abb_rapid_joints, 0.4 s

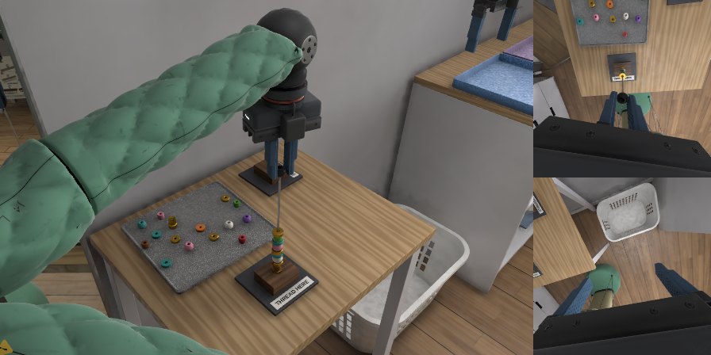R joints -9 122 27 113 -55 90 -146, 594 -441 363, 0 0 -100, 0 -100 0, 110. L joints 113 48 -87 124 114 -98 66, 574 144 280, -1 0 -100, -21 -98 0, 19. Torso joints 485. Base. Camera 106 528 712, 64 -49 -60, -60 -80 1
T_ROB_R: MoveAbsJ [-9.4,122.4,27.2,112.8,-54.8,90.3,-146.4], vmax, fine, tool0;
T_ROB_R: g_MoveTo 110.0;
T_ROB_L: MoveAbsJ [113.2,47.9,-87.2,123.5,114.2,-97.8,65.6], vmax, fine, tool0;
T_ROB_L: g_MoveTo 18.8;
Set_torso [484.6];
Set_base [0.0,0.0,0.0];

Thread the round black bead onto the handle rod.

T_ROB_L: MoveAbsJ [112.8,48.0,-87.4,123.9,113.6,-97.5,65.8], vmax, fine, tool0;
T_ROB_L: g_MoveTo 16.2;
